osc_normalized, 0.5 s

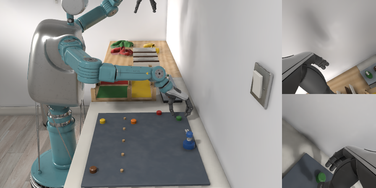R 556 -548 45, 4 -1 -100, 95 -31 4, 42, tips 15 18 124, 21 75 126, 4 75 125. L 561 81 413, 0 0 -100, -100 0 0, 96, tips 15 12 123, 21 -106 124, 4 -106 125. Base. Camera 103 -1614 652, 23 88 -41, 97 -25 0

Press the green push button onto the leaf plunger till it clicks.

[-0.007, 0.001, -0.110, 0.000, 0.000, 0.000, 0.12, 0.000, 0.000, 0.000, 0.000, 0.000, 0.000, 0.000, 0.000, 0.000, 0.000, 0.000, 0.000, 0.000, 0.000, 0.000, -1.00, 0.000, 0.000, 0.000, 0.000, 0.000, 0.000, 0.000, 0.000, 0.000, 0.000, 0.000, 0.000]
